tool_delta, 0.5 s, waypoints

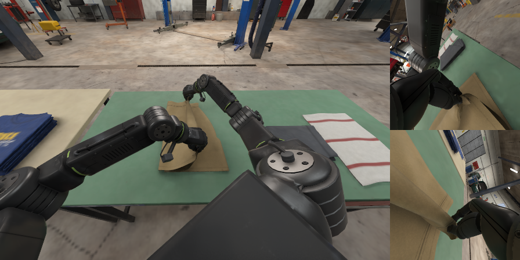R -42 484 679, -5 92 40, -98 -13 17, 0, tips 14 34 104, 20 46 106, 2 39 106, -10 38 103, -23 40 92. L 10 406 259, 2 99 17, -99 4 -16, 0, tips 12 -33 105, 18 -42 106, 2 -39 106, -10 -38 103, -23 -40 92. Base. Head -37 49. Camera 1370, 0 75 66, 100 0 0

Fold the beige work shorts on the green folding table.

R502489510485504510500t500517492i497487495m502493496l500500500 L516453550491495504500t506462476i496523487m503513492r500500500l500500500 B500500500
